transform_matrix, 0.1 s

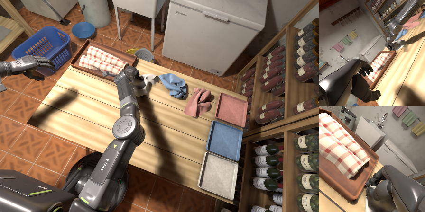R 708 -55 20, 10 1 -99, 98 14 10, 2, tips 15 35 125, 21 52 126, 4 52 126, -13 51 122, -27 53 110. L 484 268 182, 30 -17 -94, -81 47 -35, 58, tips 15 -10 124, 21 -83 125, 4 -84 125, -13 -84 122, -28 -86 109. Base. Camera 245 -333 858, 39 5 -92, 34 -94 9
right matrix: -0.145 0.984 0.104 0.708 0.989 0.145 0.010 -0.055 -0.005 0.104 -0.995 0.020; gripper: 0.002; thumb: 0.015 0.035 0.125; index: 0.021 0.052 0.126; middle: 0.004 0.052 0.126; ring: -0.013 0.051 0.122; little: -0.027 0.053 0.110
left matrix: -0.504 -0.809 0.302 0.484 -0.864 0.475 -0.169 0.268 -0.007 -0.346 -0.938 0.182; gripper: 0.058; thumb: 0.015 -0.010 0.124; index: 0.021 -0.083 0.125; middle: 0.004 -0.084 0.125; ring: -0.013 -0.084 0.122; little: -0.028 -0.086 0.109
base: 0.000 0.000 0.000

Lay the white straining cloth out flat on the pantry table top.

right gripper: 0.000; thumb: 0.015 0.041 0.124; index: 0.021 0.047 0.125; middle: 0.004 0.047 0.126; ring: -0.013 0.047 0.122; little: -0.028 0.049 0.110
left matrix: -0.504 -0.809 0.302 0.484 -0.864 0.475 -0.169 0.268 -0.007 -0.346 -0.938 0.181; thumb: 0.015 -0.010 0.125; index: 0.021 -0.083 0.126; ring: -0.013 -0.085 0.122
